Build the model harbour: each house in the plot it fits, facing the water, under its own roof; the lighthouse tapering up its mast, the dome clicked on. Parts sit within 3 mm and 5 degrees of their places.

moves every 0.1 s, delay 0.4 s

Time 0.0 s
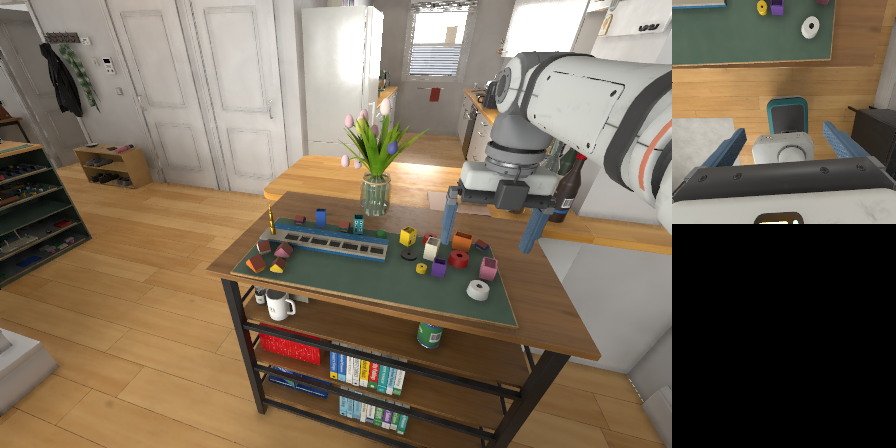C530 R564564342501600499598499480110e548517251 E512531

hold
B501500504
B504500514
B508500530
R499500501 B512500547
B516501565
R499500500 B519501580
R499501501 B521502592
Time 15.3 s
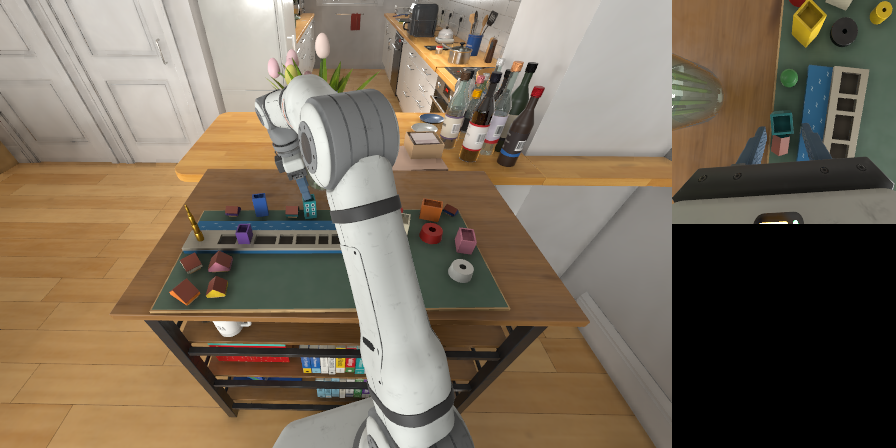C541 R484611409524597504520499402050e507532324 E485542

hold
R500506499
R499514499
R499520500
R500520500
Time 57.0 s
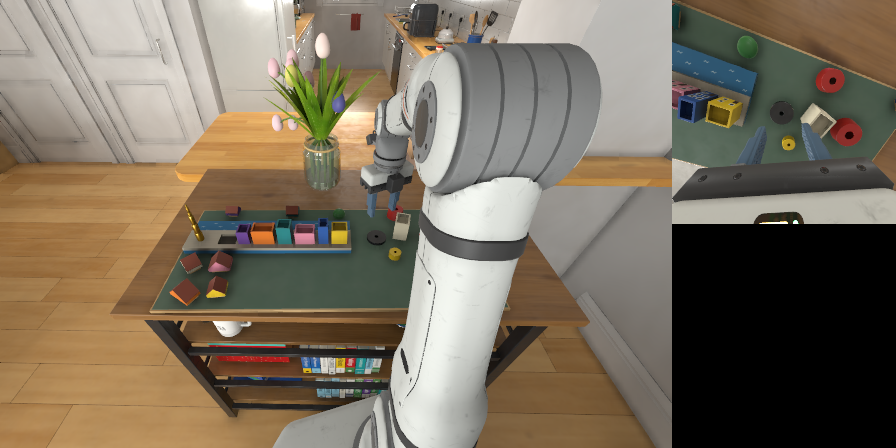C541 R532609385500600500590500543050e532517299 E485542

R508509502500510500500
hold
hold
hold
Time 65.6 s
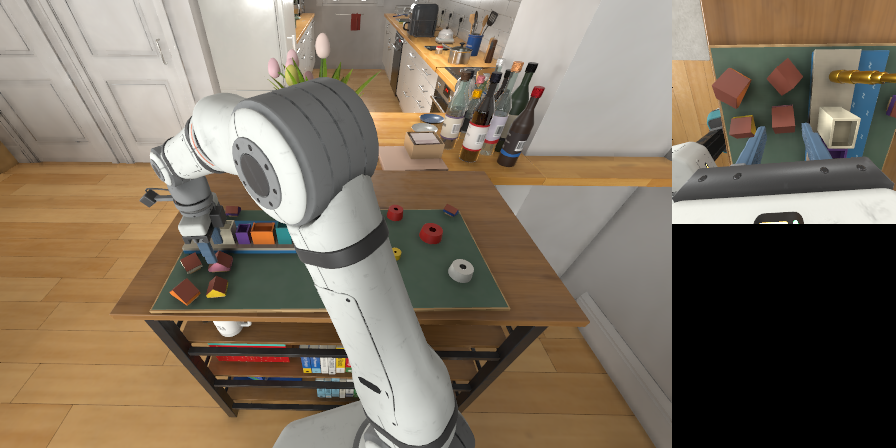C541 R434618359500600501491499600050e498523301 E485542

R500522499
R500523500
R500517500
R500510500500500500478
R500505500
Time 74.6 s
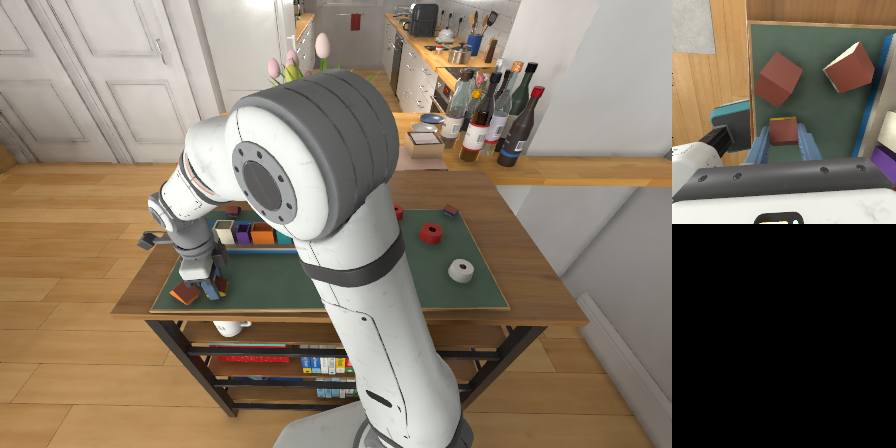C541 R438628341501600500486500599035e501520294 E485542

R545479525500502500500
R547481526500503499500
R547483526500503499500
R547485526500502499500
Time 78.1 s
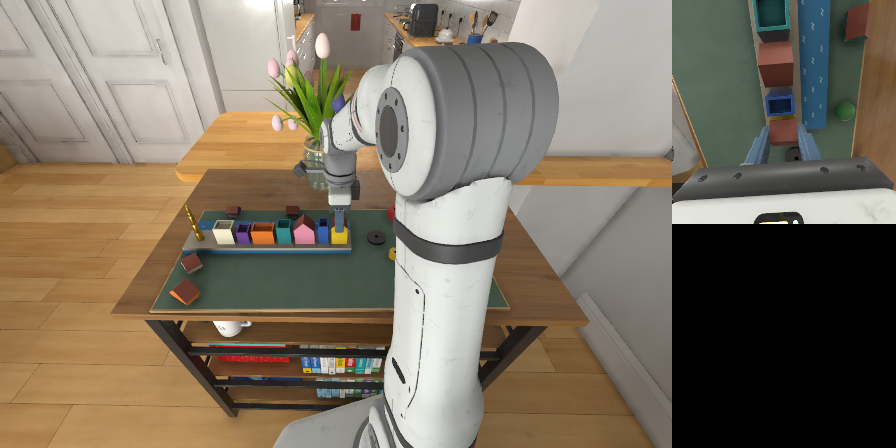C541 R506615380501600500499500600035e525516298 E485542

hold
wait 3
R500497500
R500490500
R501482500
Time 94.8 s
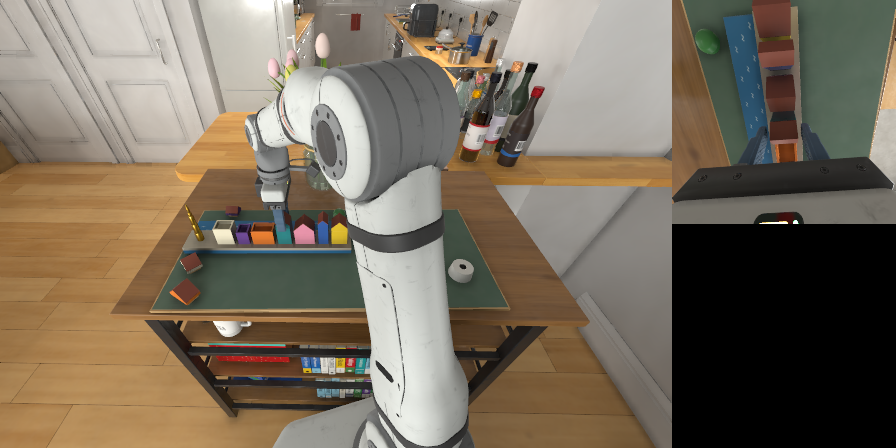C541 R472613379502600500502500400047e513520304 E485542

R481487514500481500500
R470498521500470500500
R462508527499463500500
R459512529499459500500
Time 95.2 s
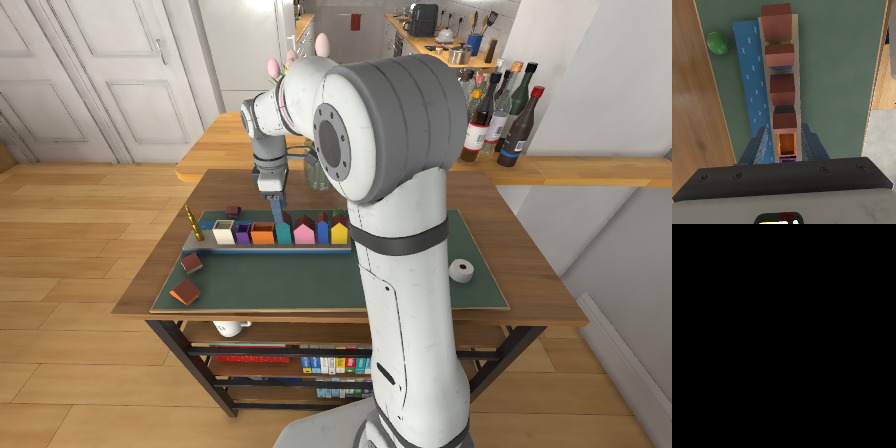C541 R471605380502600500504500400047e514519303 E485542

R458514530500458500500
R458516530501459501500
R458519530500459501500
R460521529500460501500
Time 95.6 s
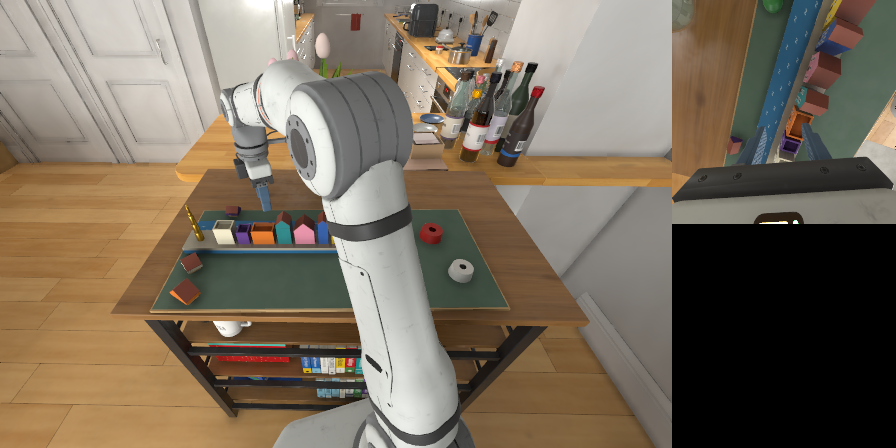C541 R457605389502600500548499412050e507524311 E485542

R463523526500463500500
R470521520501470500500
R481518513501481501500
R491512507500490501500
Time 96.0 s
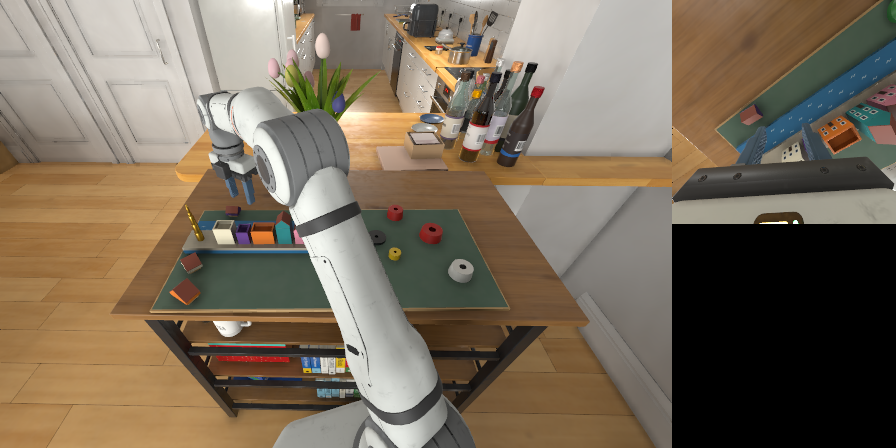C541 R439612402502600500590499456050e493538325 E485542

R497505502
hold
hold
hold
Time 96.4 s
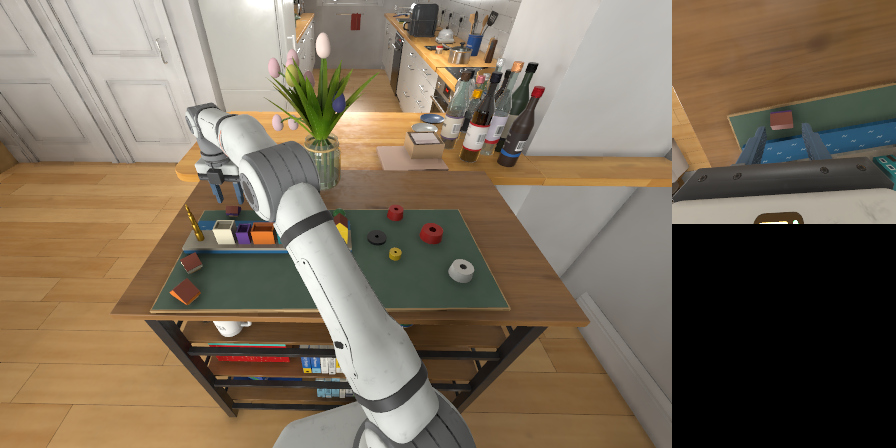C541 R429620410501600500600499492050e484553335 E485542

hold
R500506500
R500511501
R500516501500499500500
R500517500
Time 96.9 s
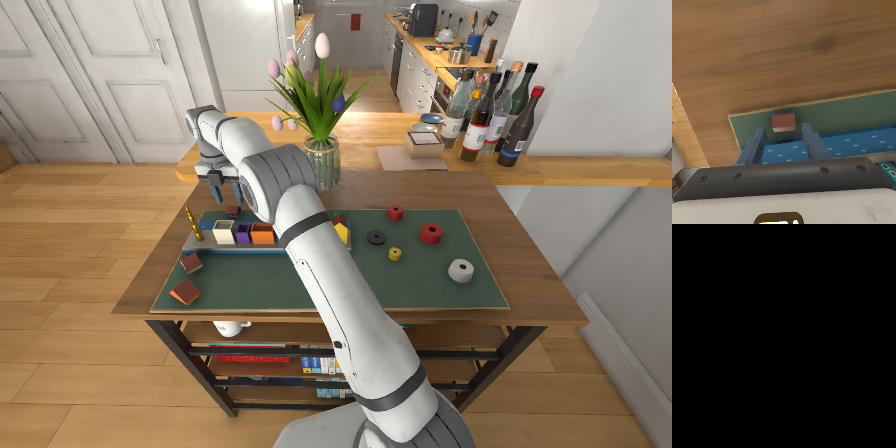C541 R428621410501600500600499494050e483554336 E485542

R501513499
R500507500501500500478
R500503500
hold
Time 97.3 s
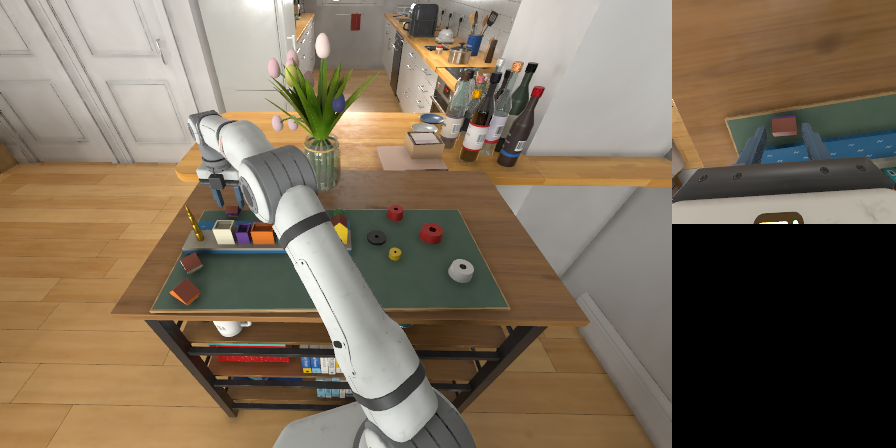C541 R428625410501600500600499494050e483555336 E485542

hold
hold
hold
hold
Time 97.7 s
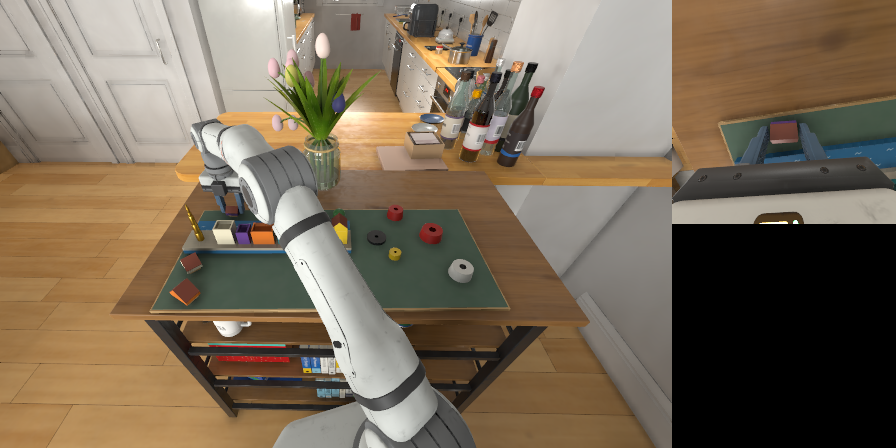C541 R428629410501600501600499494039e483555336 E485542

R500491500500500500490
R501482499500502500500
R505474492500511500500
R509472484500521500500
R513472477500531500500
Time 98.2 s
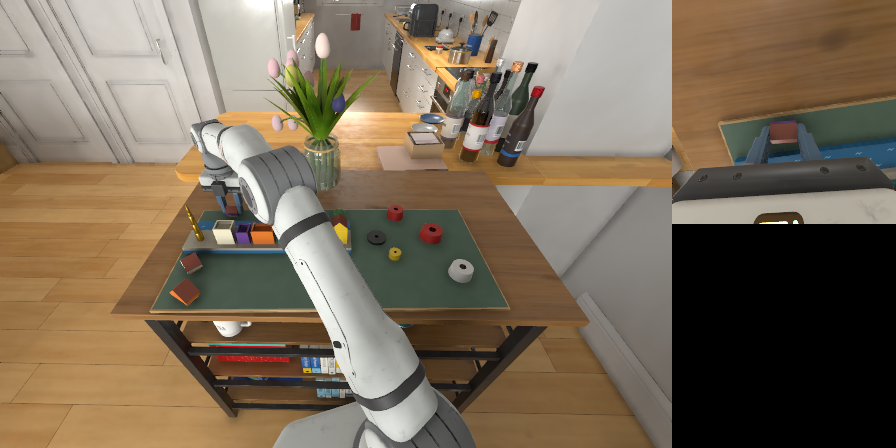C541 R428629410501600501600499494035e483555336 E485542

R515476472500538500500
R517479470499541500500
R517482469499542500500
R517485470500542500500
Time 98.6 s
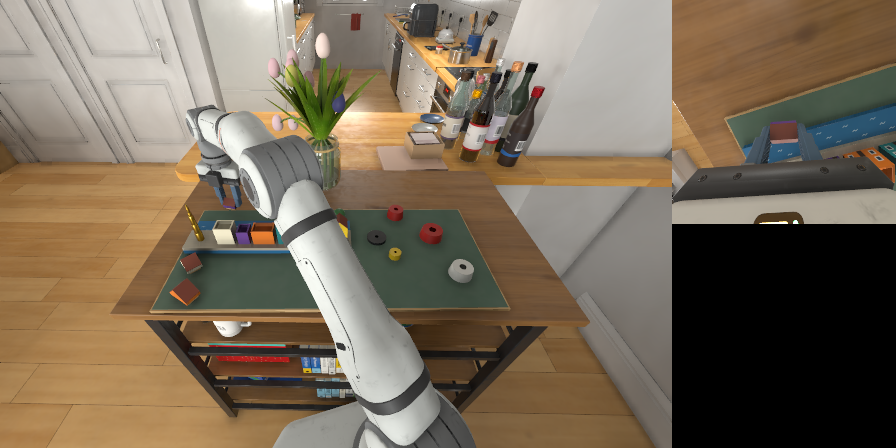C541 R430620407501600501598499479035e485549333 E485542

R517488470500542500500
R516491471499540500500
R514496475499536500500
R511505481500528499500
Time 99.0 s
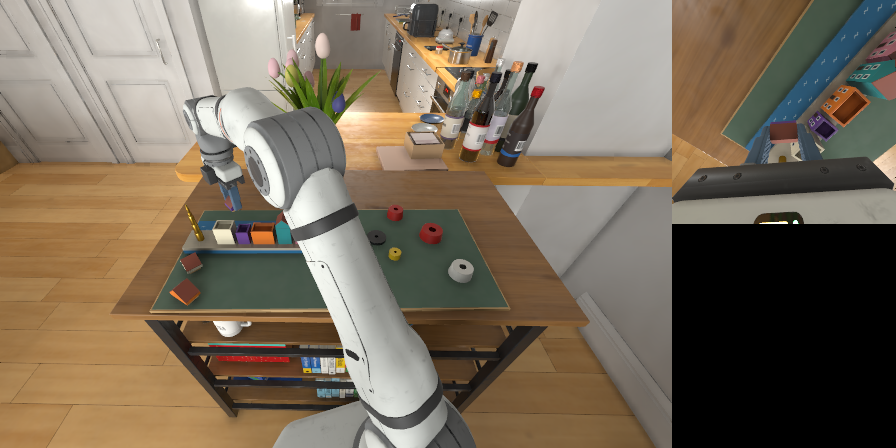C541 R438610393501600501564500423035e492536322 E485542

R507512487500519499500
R504514493500509500500
R501512498500503500500
R500507500
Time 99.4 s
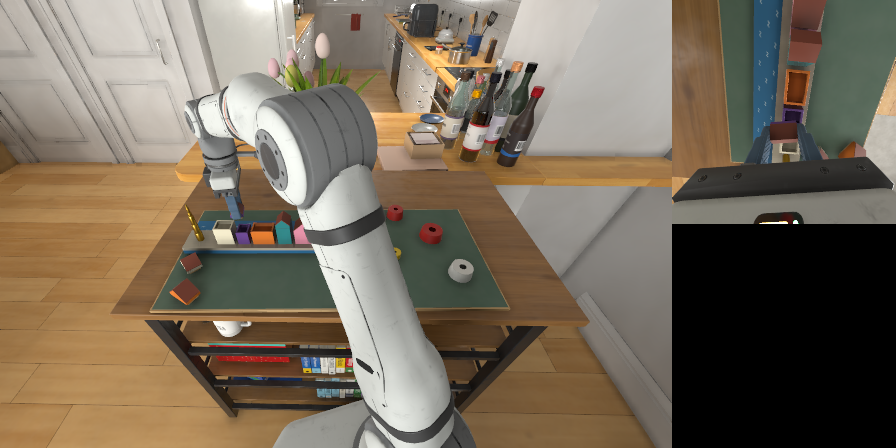C541 R444608382501600500513500401035e499527312 E485542

R500503500
hold
hold
R500500500
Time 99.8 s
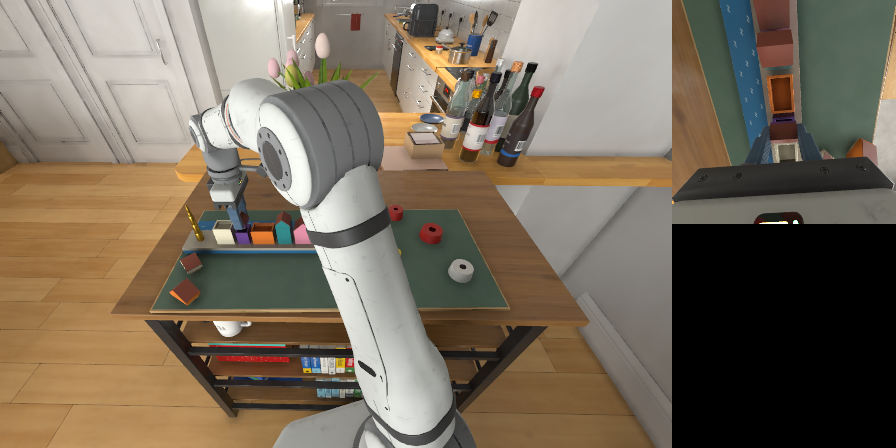C541 R446613379502600500501500400035e500526310 E485542

R500502500
R500504499
R500506499
R500506500
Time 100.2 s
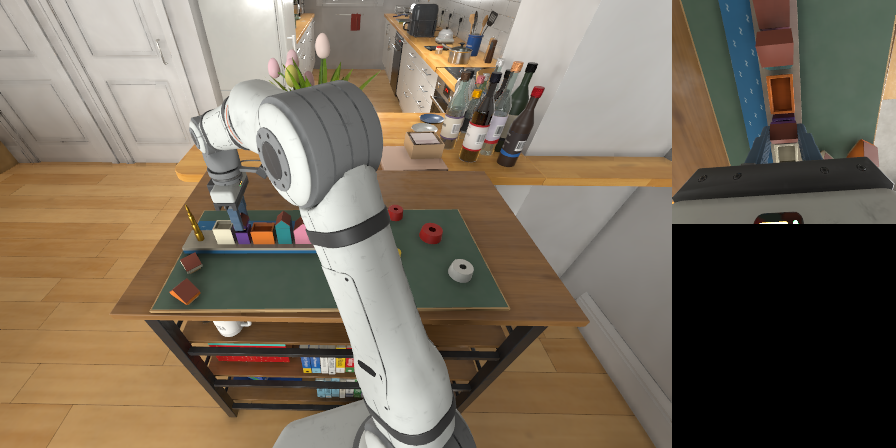C541 R446613379502600500501500400035e500526310 E485542

R500505500
R500505500
hold
R500501500
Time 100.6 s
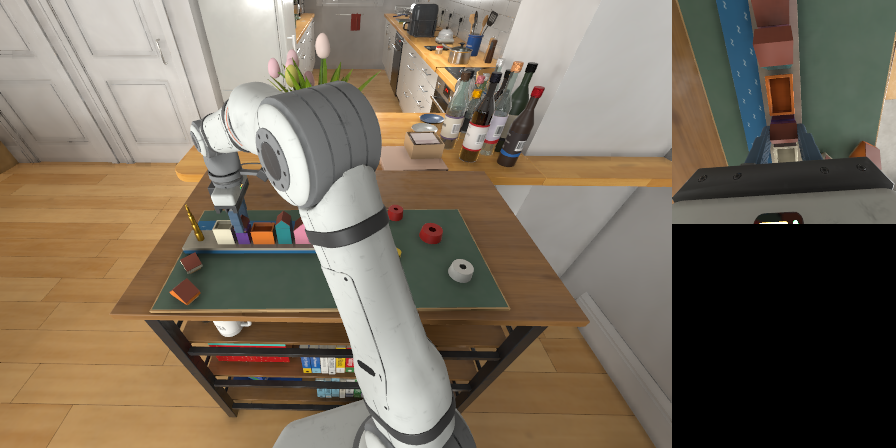C541 R446615379502600500501500400035e500526310 E485542

hold
hold
R500501500500500500514
R500501500500500500512
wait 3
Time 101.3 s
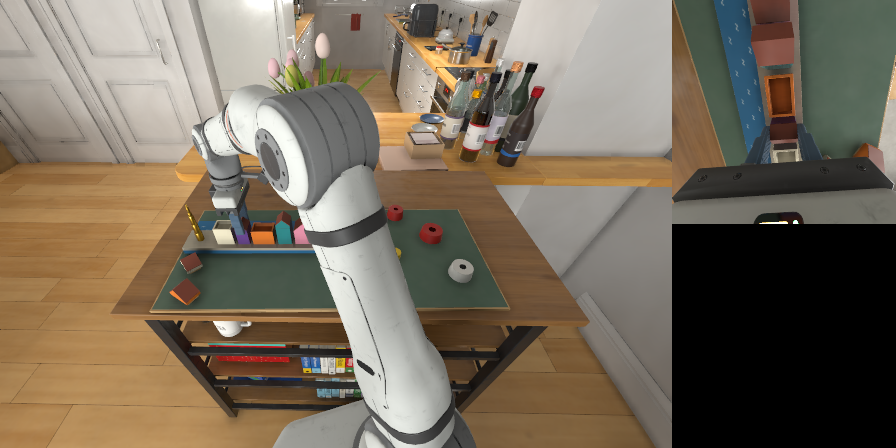C541 R446617379502600500501500400035e499527311 E485542

hold
R500495500
R500486500
R499478499500497500500
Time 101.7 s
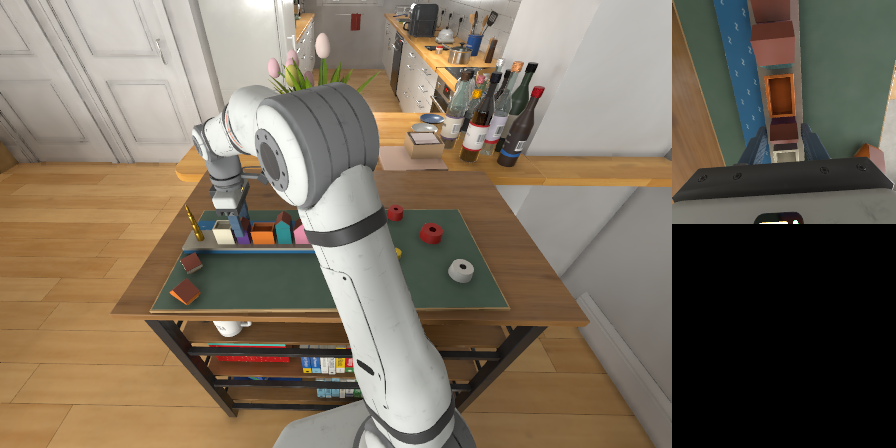C541 R446617379502600500501500400047e499527311 E485542

R497475498500492500500
R493479495500483500503
R487488492500471500500
R483496489500462500500
R481500488500459500500
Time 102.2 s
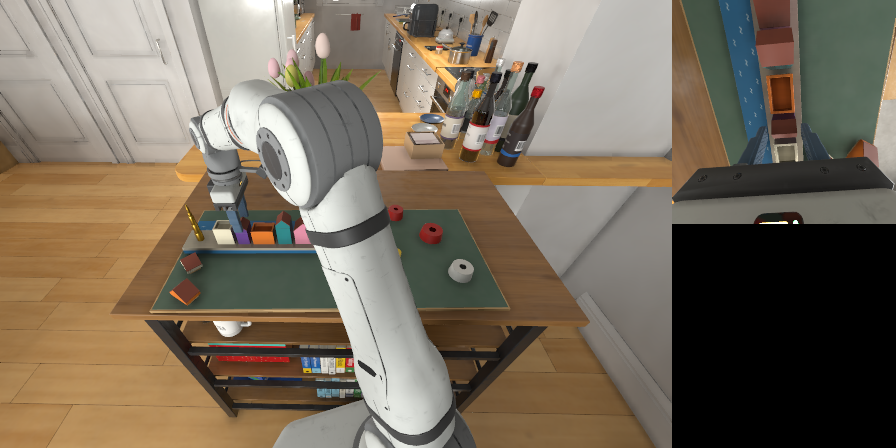C541 R445612379502600500503500400047e500526310 E485542

R482502488500458500500
R481503488499457500500
R481504487499456500500
R481505487500456500500
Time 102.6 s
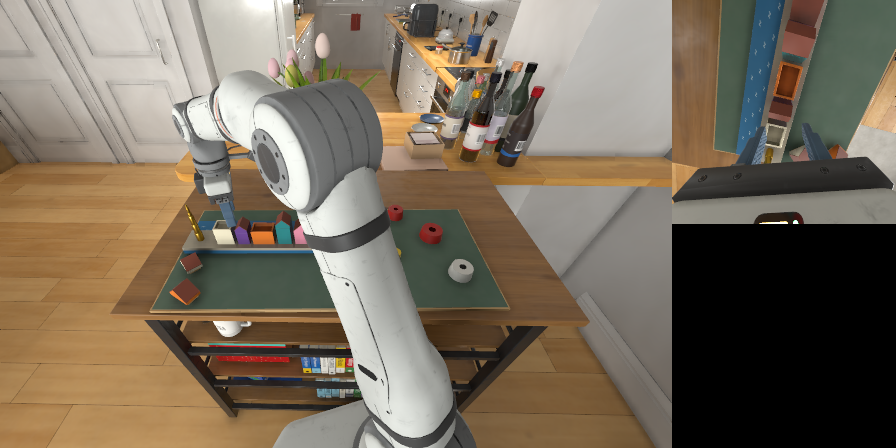C541 R442606377502600501533500406050e499525308 E485542

R481506487500457500500
R481507488500457500500
R481509488500457500500
R481509487499457500500
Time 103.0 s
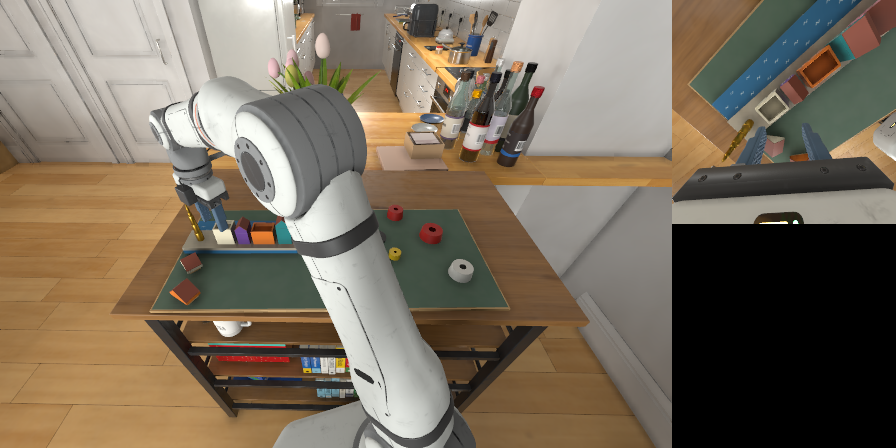C541 R434607371502600501582499443050e496526307 E485542

R482510488499459500500
R483512489500462501500
R487513491500470501500
R492512494500481500500
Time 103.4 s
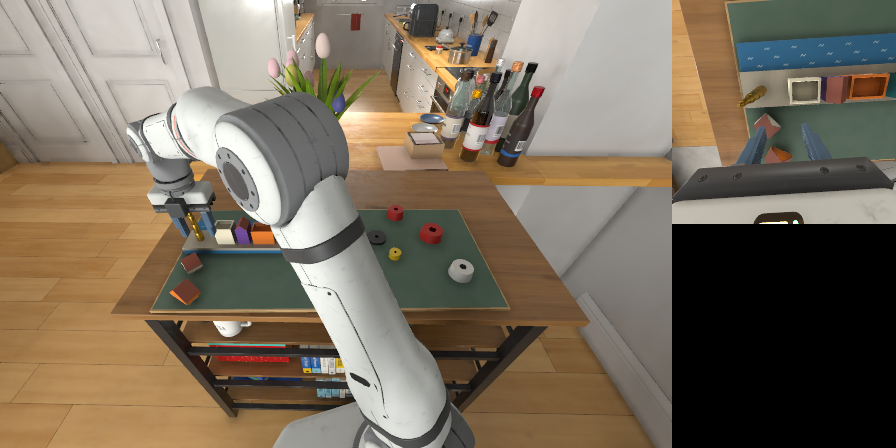C541 R426610366501600501600499504050e492528306 E485542

R496509498500491500500
R499504499500497500500
hold
R500500500500500500500
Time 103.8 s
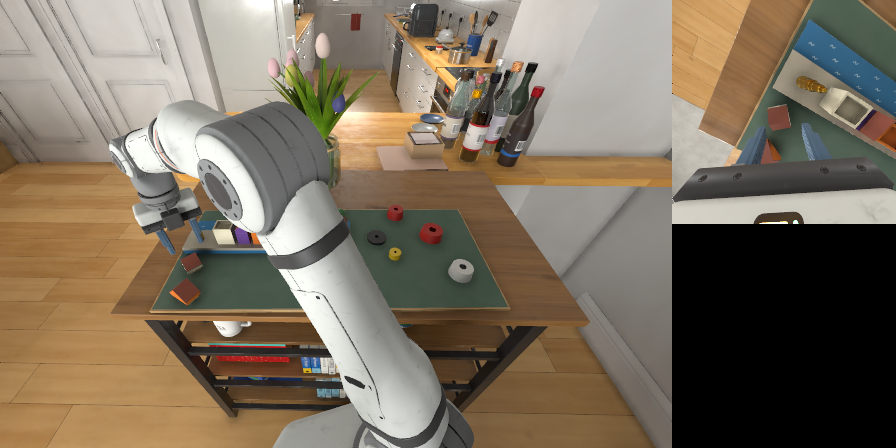C541 R418615361500600501581499558050e487530305 E485542

hold
R500504500
R500511500500502500500
R500518500
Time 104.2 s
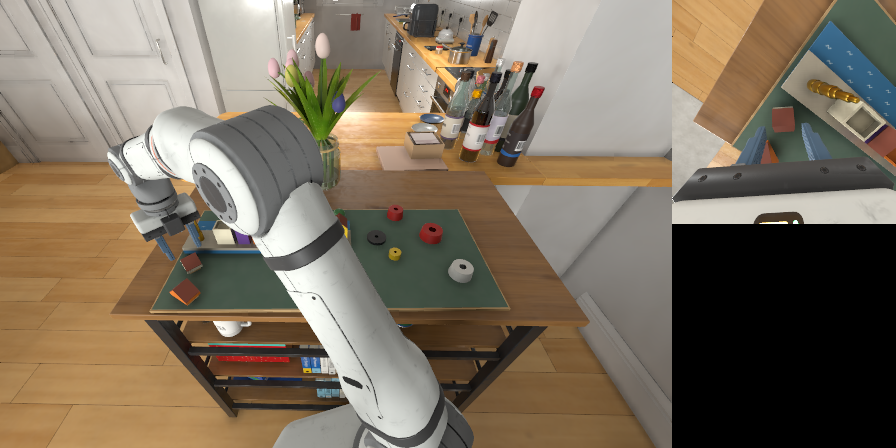C541 R416618360501600501573499568050e486530306 E485542

R500523500
R500521499
R500514499
R500507500500500500478
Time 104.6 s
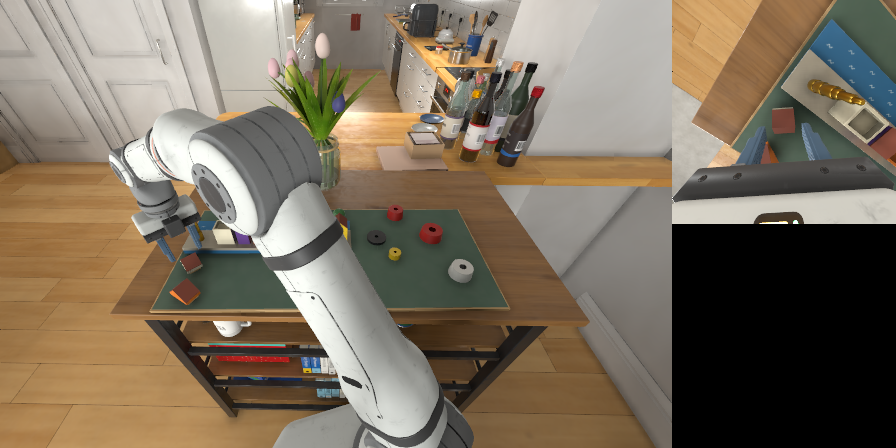C541 R416620360501600501574499568050e485531306 E485542

R500503500
R500501500
hold
hold
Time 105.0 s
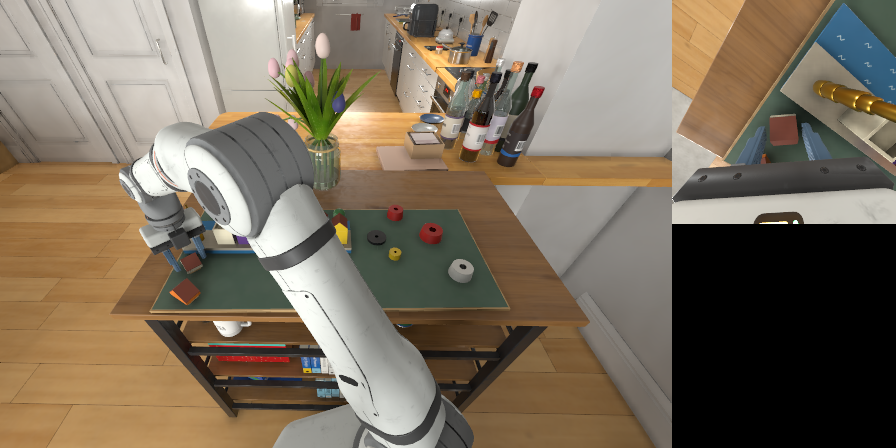C541 R416628360501600501574499567050e484533308 E485542

hold
hold
R500491500500500500490
R501480500
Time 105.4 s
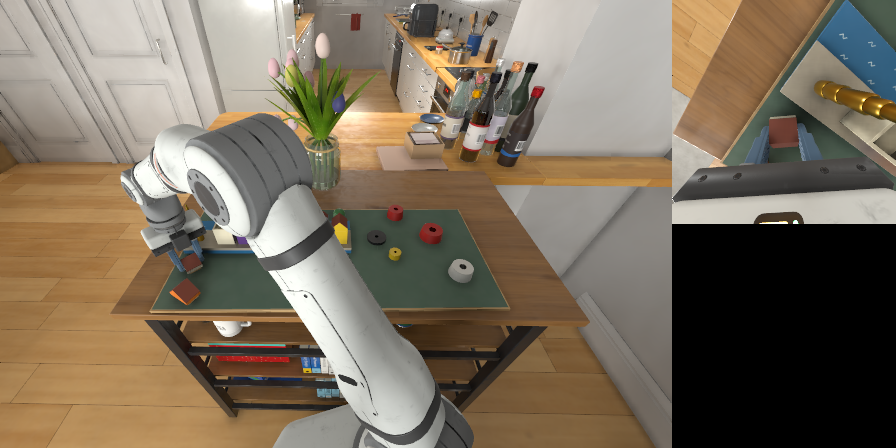C541 R416629360501600501574499567035e483533308 E485542

R502469501500498500500
R505464505500494500500
R513464516500481500500
R523469526500468500500
R529476531500461500500
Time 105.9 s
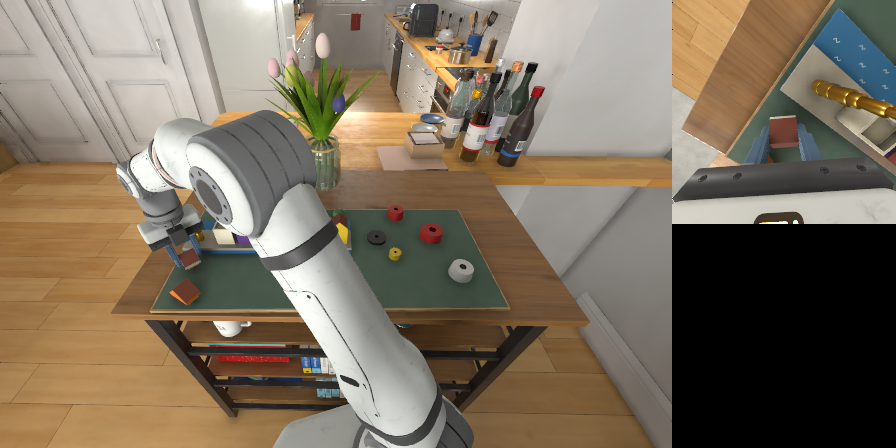C541 R416625360501600501574499567035e485532307 E485542

R529483532500460500500
R525494528500464499500
R520502522501472499500
R511508512501483500500
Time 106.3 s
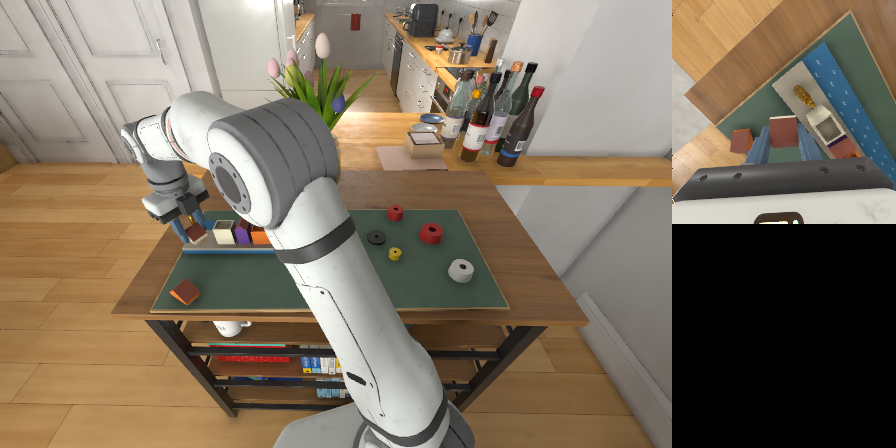C541 R423610368500600500548500588035e490529307 E485542

R505510505500493500500
R501508501
hold
hold
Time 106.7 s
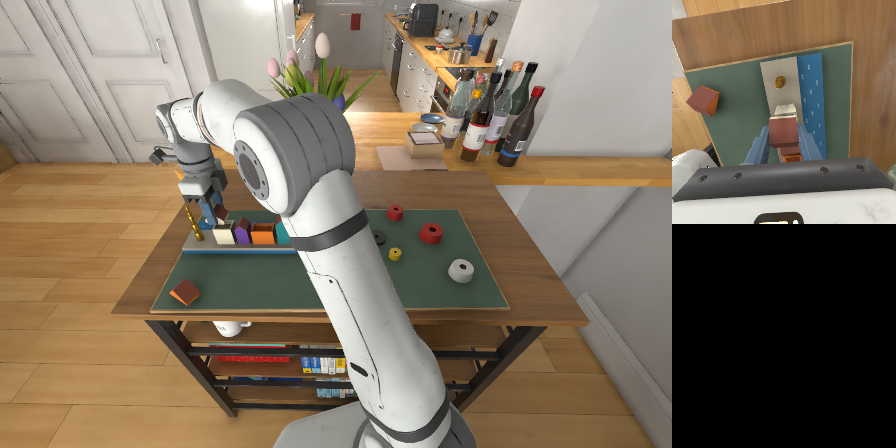C541 R433608379501600500502500600035e494529311 E485542

hold
hold
R500502500
R500504499
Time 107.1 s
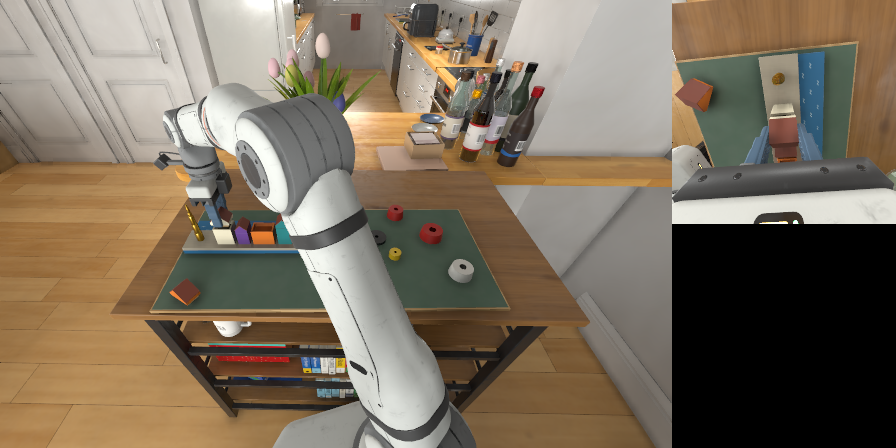C541 R434611379501600500499500600035e494530312 E485542

R500505499
R500506499
R500506500
R500506500
hold
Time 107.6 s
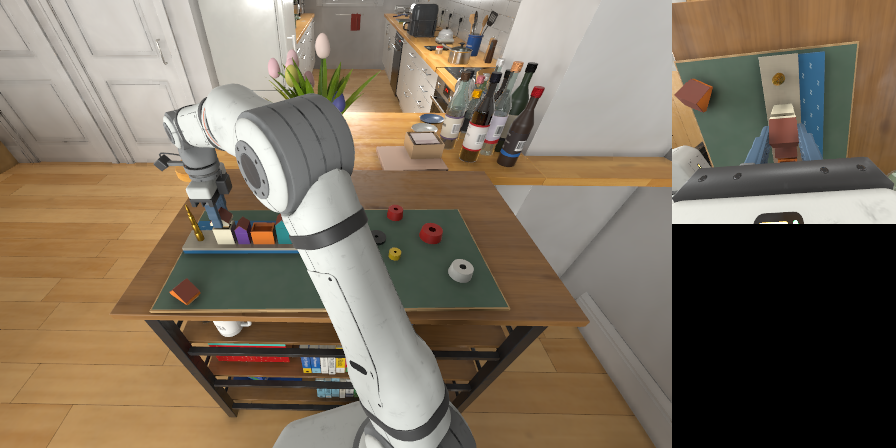C541 R434611379501600500499500600035e494530313 E485542

hold
R500500500
hold
hold
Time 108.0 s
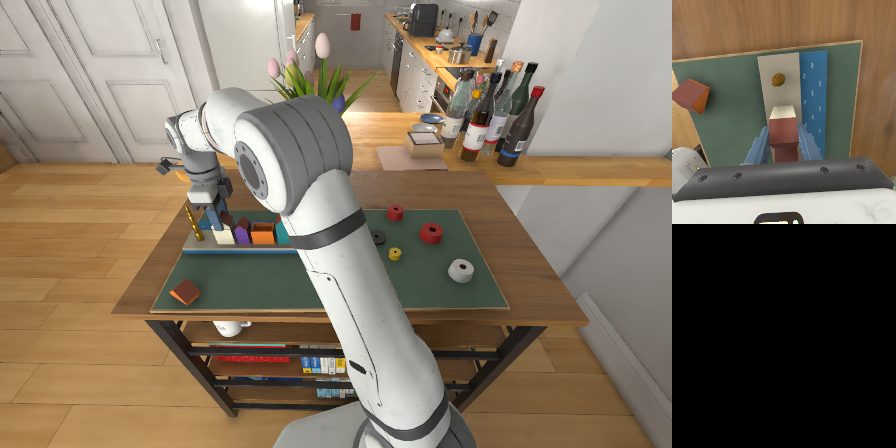C541 R434614379501600500499500600035e493530313 E485542

hold
hold
hold
R500500500500500500515
R500500500500500500512
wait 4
R500495500
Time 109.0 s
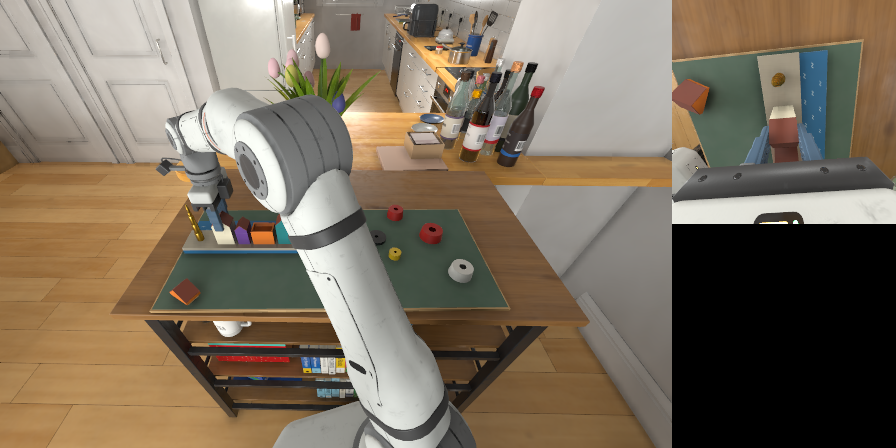C541 R434614379501600500499500600039e493530313 E485542

R500486500
R500477499
R500471497500501500500
R496476488500504500503
R491488473500510500500
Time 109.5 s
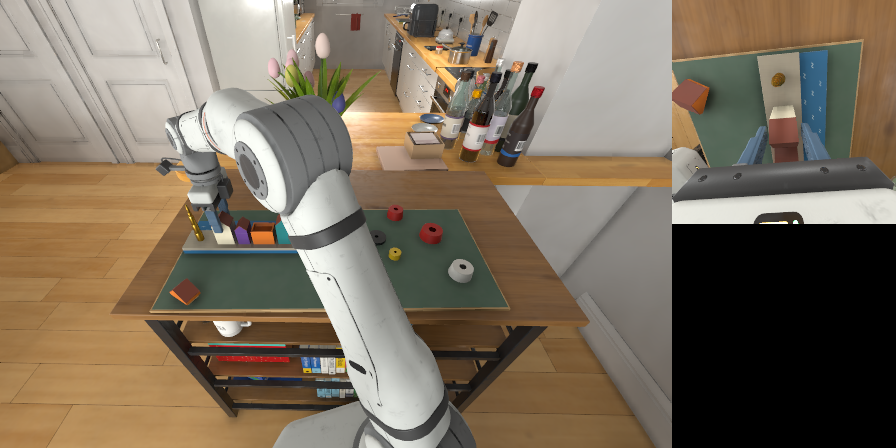C541 R434613379501600500499500600047e493530313 E485542

R487500460500515500500
R486507453500518500500
R485513452500519500500
R485518451500519500500
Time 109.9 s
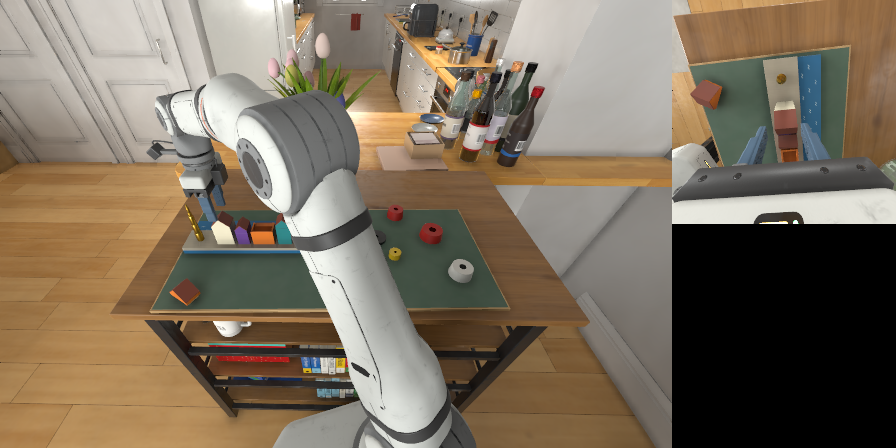C541 R433603377501600500502500600047e495528310 E485542

R485521453500517500500
R487523458499516500500
R490522468499513500500
R494518481499507500500
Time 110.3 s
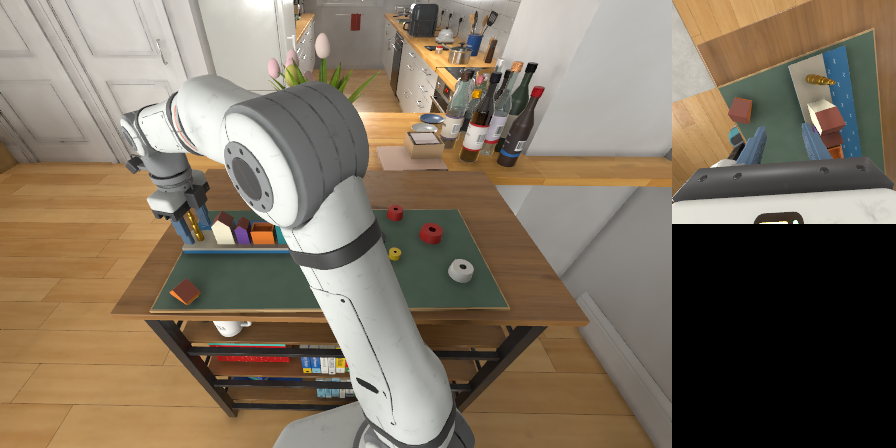C541 R427606359501600501527499596050e496524301 E485542

R497512492500503501500
R499505498
hold
hold
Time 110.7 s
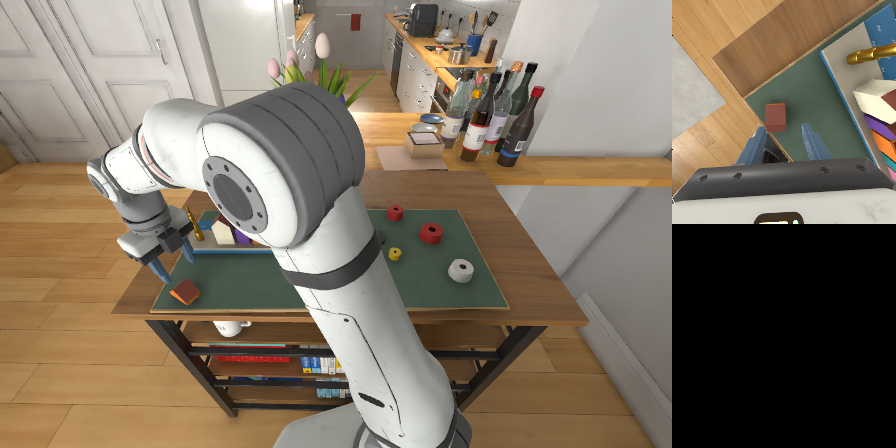C541 R422615341501600501548499588050e494523294 E485542

hold
R500508500
R500516500
R500522500
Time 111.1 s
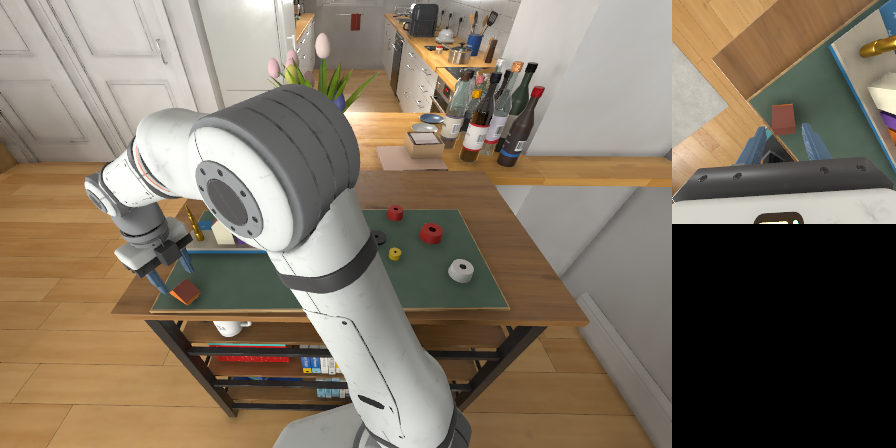C541 R421618339500600501550499586050e494523294 E485542

R500522500
R500518499
R500510500500500500477
R500504500
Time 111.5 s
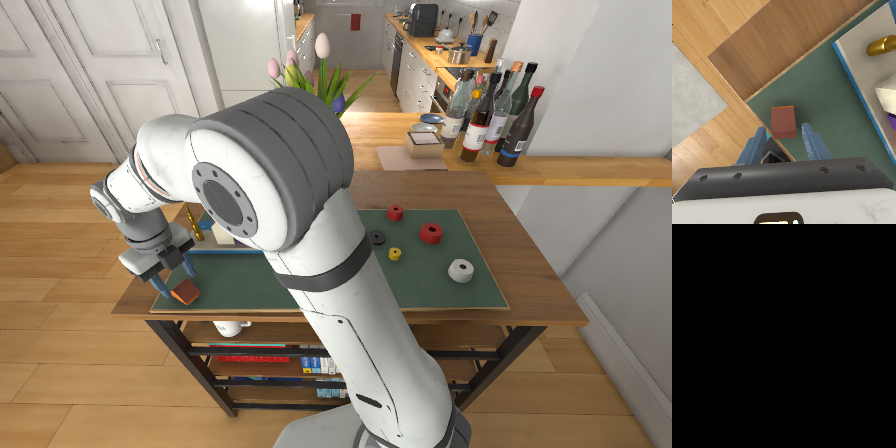C541 R421623339500600501550499586050e493523295 E485542

R500502500
hold
hold
hold
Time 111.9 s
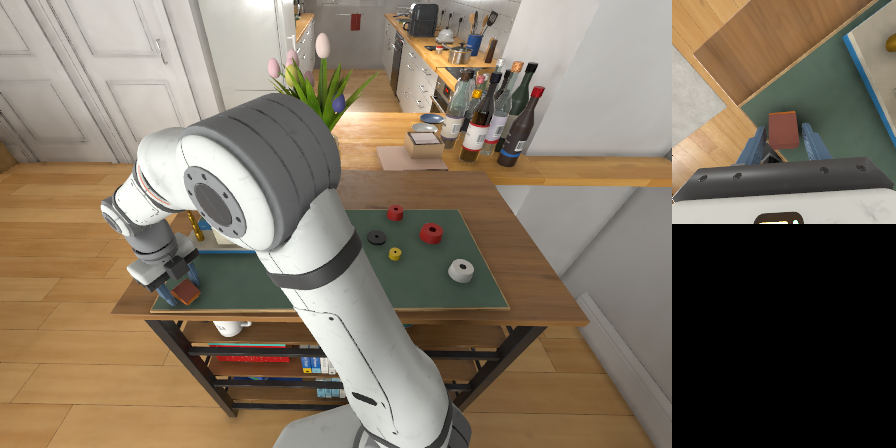C541 R421629339500600501550499586050e490525296 E485542

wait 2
R501492500
R502483501500499500500
R507475507500497500500
R513472515500495500500
